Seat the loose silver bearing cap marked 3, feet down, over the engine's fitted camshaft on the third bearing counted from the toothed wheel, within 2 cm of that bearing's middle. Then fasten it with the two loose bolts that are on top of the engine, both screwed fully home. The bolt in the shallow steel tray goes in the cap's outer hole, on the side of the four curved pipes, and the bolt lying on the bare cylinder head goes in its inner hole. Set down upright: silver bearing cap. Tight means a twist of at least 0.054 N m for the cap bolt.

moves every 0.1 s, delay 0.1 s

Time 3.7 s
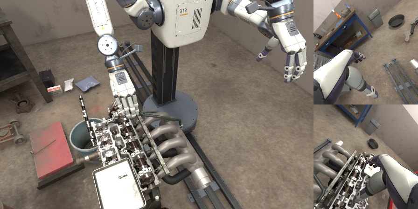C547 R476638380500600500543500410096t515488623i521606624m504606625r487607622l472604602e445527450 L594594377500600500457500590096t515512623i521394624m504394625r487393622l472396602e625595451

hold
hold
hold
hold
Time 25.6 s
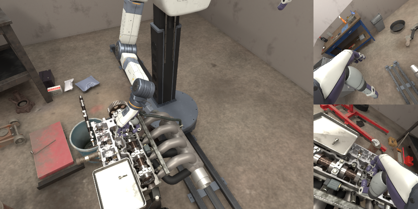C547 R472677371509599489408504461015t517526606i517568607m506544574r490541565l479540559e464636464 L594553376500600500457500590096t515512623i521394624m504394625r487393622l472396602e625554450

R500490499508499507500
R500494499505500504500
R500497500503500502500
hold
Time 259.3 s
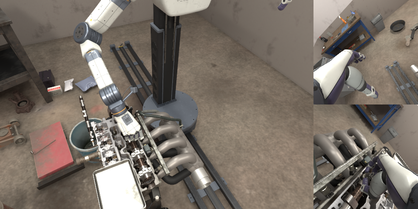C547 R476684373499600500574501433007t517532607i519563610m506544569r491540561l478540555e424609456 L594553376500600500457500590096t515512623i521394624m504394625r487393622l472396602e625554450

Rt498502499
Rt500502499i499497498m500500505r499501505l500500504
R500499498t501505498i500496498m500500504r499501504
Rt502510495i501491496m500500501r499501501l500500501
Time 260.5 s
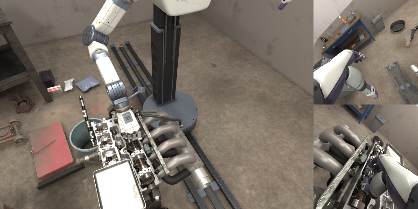C547 R477683373501600500530500405000t515536606i520556607m507544566r490541559l479540553e439626472 L594553376500600500457500590096t515512623i521394624m504394625r487393622l472396602e625554450

R495501498500554501500m500501498r500501498l500501498
R495501499500542500500t503516490m500501498
R494500500500521501500
R494500499500506501500t501515492i501491495r500502499
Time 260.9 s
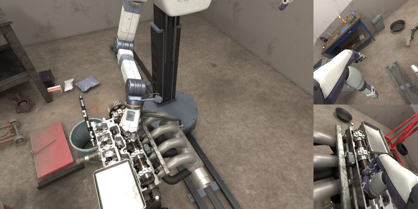C547 R478684373501600500467500405000t519539604i520551604m507545563r490542556l478541551e463637477 L595553376500600500457500590096t515512623i521394624m504394625r487393622l472396602e625554450

Rl500501500
hold
Rt501512493i501493495m500500501r500500501l500500501
R493501499500499500500t499504497i499500499m500499505r500498504l501498503
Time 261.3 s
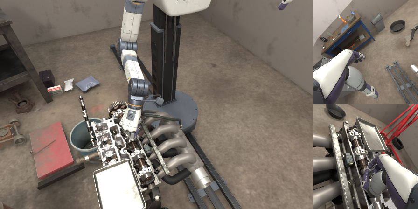C547 R478683373500600500465500406000t519540605i520550605m507545563r490544556l478542551e464637477 L594553376500600500457500590096t515512623i521394624m504394625r487393622l472396602e625554450

R493501498500485500500t499496501i499507502m500500506r500497508l501499505
R493501498501464500500t499493502i498510503m500499506r500498508l501498506
R495501498501450500500i498510503
R497501499500447500500t497497501i498508503m500500502l500498503
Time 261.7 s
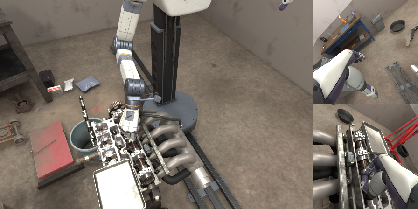C547 R476683373499600500497500400001t519534606i519557606m507544569r490540564l479540557e446630474 L594553376500600500457500590096t515512623i521394624m504394625r487393622l472396602e625554450

R501501499500450499500m500500502r500500502l500500502
R502500499500454499500t499500500i500500501m500500502
R500499499500458499500i500498500m500500502e469457458
R499499499500470499500m500500502
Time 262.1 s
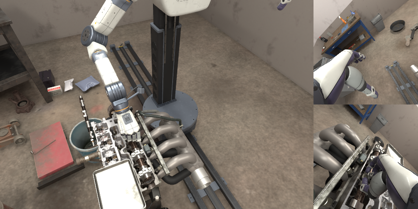C547 R477684372499600500561501421006t517532607i518562609m507544572r490541566l479539559e425611458 L594553376500600500457500590096t515512623i521394624m504394625r487393622l472396602e625554450

R499499499500486499500t500501499i500499499
Rt499502499m500500502
hold
Rt499503499i500498500
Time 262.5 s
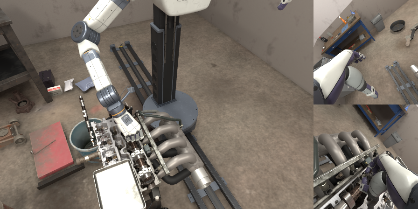C547 R477684372500600500575500434004t518533607i518561608m507543574r490541566l479539560e424608456 L594553376500600500457500590096t515512623i521394624m504394625r487393622l472396602e625554450

Rt499505500i501495500
hold
Ri501495500
R499500498500501500500t498498500i500495500
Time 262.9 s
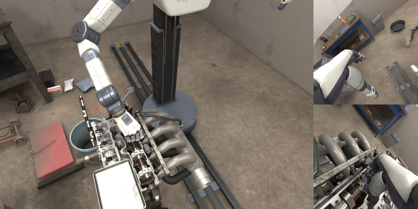C547 R477683373500600500575500434000t519535607i519557608m507544574r490541566l479539560e424608456 L594553376500600500457500590096t515512623i521394624m504394625r487393622l472396602e625554450

R500501499500512500500t499502498i500496498m500500499r500500499e506512513
R499502499500528500500t499503497m500500498r500500498l500500498e516527529
R499502501500540500500t499506497i501496497m500500497r500500497
R499501501500546500500t500507498m500500497r500500497l500500497
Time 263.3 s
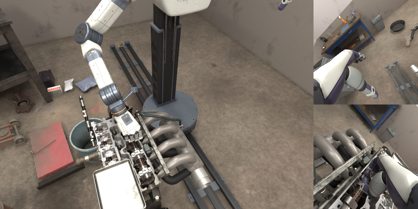C547 R476683372500600500555500417000t518534606i519555608m507544573r490541565l479539559e430617465 L594553376500600500457500590096t515512623i521394624m504394625r487393622l472396602e625554450

R499501501500550500500t501507497i501494497m500500497r500500497e561549537
R499501501500552501500t502507497
R501501501500552501500
R500502501500536501500t503509496i502493497m500500498r499501499l500501499
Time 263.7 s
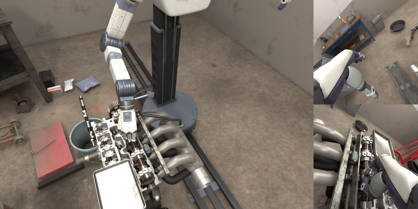C547 R476683372501600500488500401000t516535606i519555608m507544570r490540562l478539556e458635476 L594553376500600500457500590096t515512623i521394624m504394625r487393622l472396602e625554450

hold
Rt504510495i501492495r500501498l501501498
hold
Rt502509496i500492496m500500499r500500499l500500499
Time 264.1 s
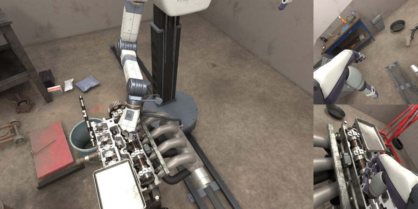C547 R476683373501600499466499406000t516534607i519555608m507544568r490541560l479541555e464637477 L594553376500600500457500590096t515512623i521394624m504394625r487393622l472396602e625554450

R498502501t501504498i501497498l500500501
R498502501501497500500t501499500i502500500m500500501r499500501
R498502500501480500500t500496501i501503500m500500501r500500501l500500501
R499502499500459500500t500496500i501504500
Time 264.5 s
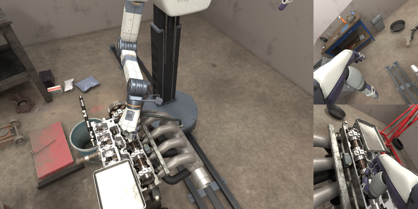C547 R476683373500600500470500405001t517534606i520555608m507544568r490541561l478541555e459636477 L594553376500600500457500590096t515512623i521394624m504394625r487393622l472396602e625554450

R499501499500448500500
R501500499500447499500t500501499i500504500m500500501r500500501l500499501
R502500500500451499500i498502500m500500503r500499503l500500502
R501500500500454499500m499500504
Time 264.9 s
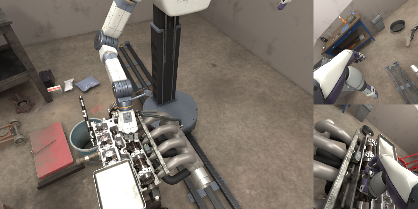C547 R476684372499600500538500408006t517531606i520560608m507544569r490541561l478540556e431618466 L594553376500600500457500590096t515512623i521394624m504394625r487393622l472396602e625554450

R500500500500460499500m499500504r500499503l501500502e474462462
R498498498500475499500r500500502
Rt500501500
Rl500499501
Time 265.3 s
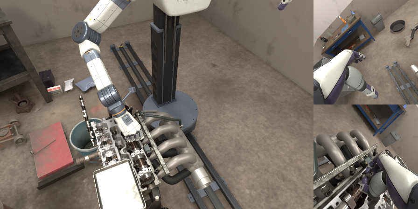C547 R477683372500600500575500434005t519532606i519561608m506544573r490540565l479540558e424609456 L594553376500600500457500590096t515512623i521394624m504394625r487393622l472396602e625554450

Rt499501500
R500501499t498505500i500495500m500500501r500500501l500499501
Rt498505500
R500501499500500500500i500495500
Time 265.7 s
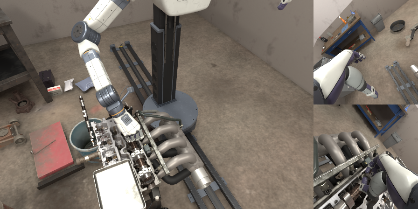C547 R477683372500600500575500434002t519534606i518559608m506543574r490540566l478539559e424608456 L594553376500600500457500590096t515512623i521394624m504394625r487393622l472396602e625554450

Rt499498500i501495500
R500502499500504500500i500499500
R499502499500518500500t499505497i501494496m500500499r500500499l501501499
R499502501500532500500t500513494i502490493m500500497r500500497l501500497e513523527
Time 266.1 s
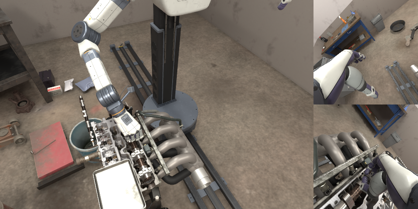C547 R477683372500600500572500430001t519534606i519555608m506543574r490540566l478539559e424610458 L594553376500600500457500590096t515512623i521394624m504394625r487393622l472396602e625554450

R500501501500542500500t501517491i503486491l501500497
R500502501500546500500m500500497r500500497l501500497
R499502501500535500500t503518490i503485490m500500497r500500497l501500498
R500502501500517500500t504518490m500500497l500500498
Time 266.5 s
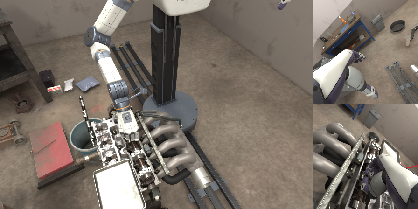C547 R476683372501600500521500402000t516535606i519555607m506543570r490540562l479539556e439625472 L594553376500600500457500590096t515512623i521394624m504394625r487393622l472396602e625554450

R500502500m500500497r500500497l500500498
hold
Rt505516491i503487492m500500498l500500498
Rt502507497i501494497m500500499l500500499
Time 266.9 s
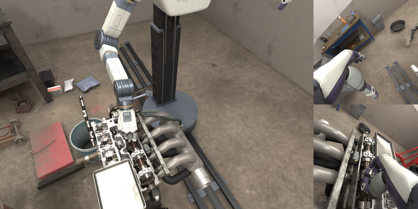C547 R476683372501600500514500401000t516535606i519555607m506544567r490540559l479539554e440626472 L594553376500600500457500590096t515512623i521394624m504394625r487393622l472396602e625554450

R501503501500499501500t500499500i500501500m500500501r500500501l500500501
R502503501500485500500t500497500i500503500
R503503500501466500500t500496501i500504500e460466473
R500502500501457500500
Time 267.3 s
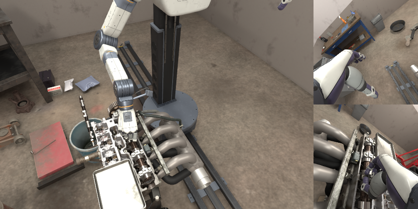C547 R477683373500600500527500404002t516533606i519557607m506544568r490540560l479539554e433620468 L594553376500600500457500590096t515512623i521394624m504394625r487393622l472396602e625554450

R499501499500457500500t500499500i500503500m500500501r500500501l500500501e465454458
R499500499500464499500t500501499i499503500m500500503r500500502l500500502
R500498499500479499500t501502499m500500503
R500498499500492499500r500500502l500500502
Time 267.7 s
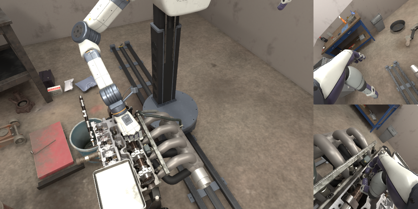C547 R476684372500600500573501432006t517531607i518561607m506543570r491540562l479539556e423606455 L594553376500600500457500590096t515512623i521394624m504394625r487393622l472396602e625554450

Rm500500501
Rt499502499
Rt499500499i500501500
hold
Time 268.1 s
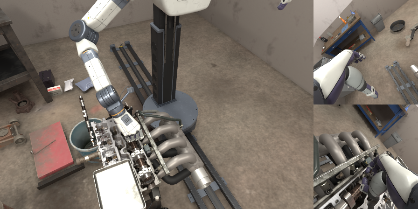C547 R477684373500600500575500434006t518532606i518562608m506543571r491540563l478539557e423606454 L594553376500600500457500590096t515512623i521394624m504394625r487393622l472396602e625554450

R500498498t498500499
R500495498500499500500
R500493499500494500500
R499495499500480501500
R500497499500467500500m500500501r500500501l501500501
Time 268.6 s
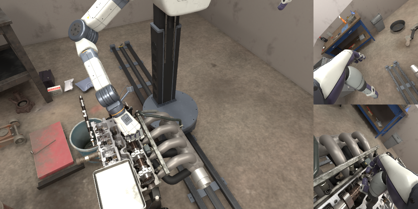C547 R476682372500600500579500439006t516531606i518562608m506543571r491540563l478539557e422605452 L594553376500600500457500590096t515512623i521394624m504394625r487393622l472396602e625554450

R502499499500458500500t501500501m500500502r500500502
R502499500500451500500m500500502l500500502
R502499501500446500500m500500502r500500502
R502499501501445499500t501500500
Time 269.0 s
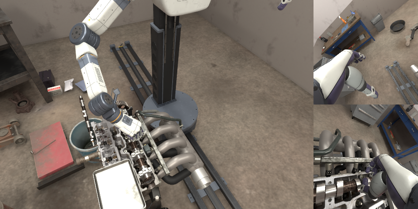C547 R477681372499600499600501498006t517531607i518563608m506543573r491540565l479539559e431606440 L594553376500600500457500590096t515512623i521394624m504394625r487393622l472396602e625554450

R502499501501445500500
R501498501501445501500
R501499501500445501500
R500499501500444501500
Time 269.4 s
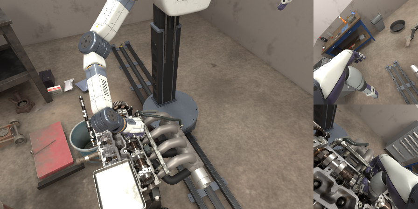C547 R477681372501600500573500569006t517531606i518563608m506543574r491540566l478539559e445606424 L594553376500600500457500590096t515512623i521394624m504394625r487393622l472396602e625554450

R499499501501457501500
R497499499501478502500
R493501498
R488501495
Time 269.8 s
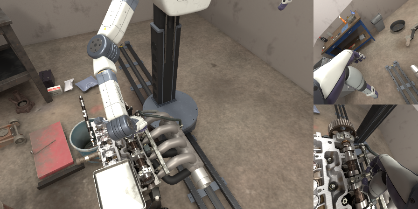C547 R477680372500600500531500595006t517531606i518563608m506543574r491540566l478539559e451604419 L594553376500600500457500590096t515512623i521394624m504394625r487393622l472396602e625554450

R484500493500500500500
R483500492
R486502494
R492504497
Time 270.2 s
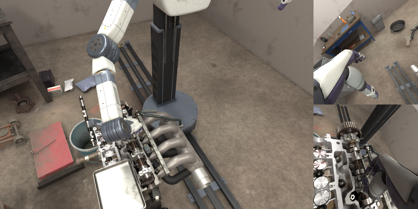C547 R470681370500600500531500595006t517531606i518563608m506543574r491540566l478539559e452603417 L594553376500600500457500590096t515512623i521394624m504394625r487393622l472396602e625554450

R497504499
hold
hold
hold
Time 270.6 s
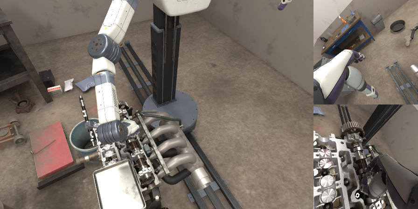C547 R469682369500600500531500595006t517531606i518563608m506543574r491540566l478539559e453603416 L594553376500600500457500590096t515512623i521394624m504394625r487393622l472396602e625554450

Rt500505500i500495500
hold
R500501500500501500500i500495500
Ri501495500
Rt500497500i500499500
